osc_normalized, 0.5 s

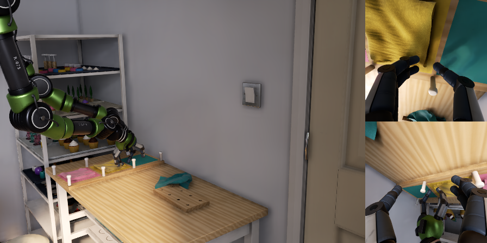R 609 -8 878, 35 39 -85, -91 38 -20, 100, tips 0 -59 146, 12 58 147, -12 58 147. L 646 119 826, -7 -1 -100, 99 12 -7, 27, tips 0 23 145, 12 -21 146, -12 -21 146. Base. Camera -136 -1402 1383, 59 78 -21, 80 -61 -3

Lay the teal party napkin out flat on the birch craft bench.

[0.000, 0.000, 0.000, 0.000, 0.000, 0.000, -0.59, 0.000, 0.000, 0.000, 0.000, 0.000, 0.000, 0.000, 0.000, 0.000, 0.004, 0.003, 0.002, 0.000, 0.000, 0.000, 0.56, 0.000, 0.000, 0.000, 0.000, 0.000, 0.000, 0.000, 0.000, 0.000, 0.000, 0.000, 0.000]
